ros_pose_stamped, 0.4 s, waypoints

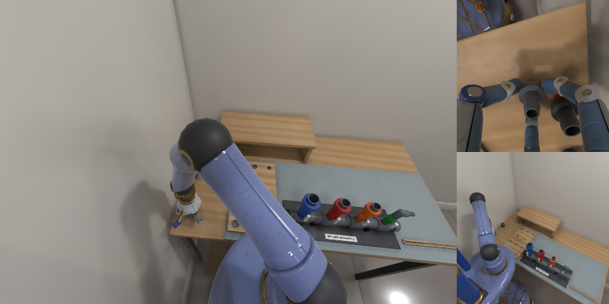R 311 338 26, 0 1 -100, 71 70 1, 28, tips 0 -23 145, 19 10 145, -20 9 145. Base. Camera 14 158 843, 61 6 -79, 10 -100 0
pose: {position: {x: 0.3114, y: 0.3378, z: 0.0258}, orientation: {x: -0.387, y: -0.922, z: -0.004, w: 0.000}}
gripper: {position: 0.0283}
thumb: {thumb_x: 0.0000, thumb_y: -0.0233, thumb_z: 0.1453}
index: {index_x: 0.0190, index_y: 0.0098, index_z: 0.1448}
middle: {middle_x: -0.0197, middle_y: 0.0092, middle_z: 0.1448}
base: {forward: 0.0000, left: 0.0000, turn_left: 0.000}

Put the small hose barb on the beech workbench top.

pose: {position: {x: 0.3122, y: 0.3371, z: 0.0237}, orientation: {x: -0.387, y: -0.922, z: -0.004, w: 0.000}}
gripper: {position: 0.0343}
thumb: {thumb_x: 0.0000, thumb_y: -0.0261, thumb_z: 0.1453}
index: {index_x: 0.0220, index_y: 0.0114, index_z: 0.1450}
middle: {middle_x: -0.0226, middle_y: 0.0107, middle_z: 0.1453}
base: {forward: 0.0001, left: 0.0001, turn_left: 0.000}
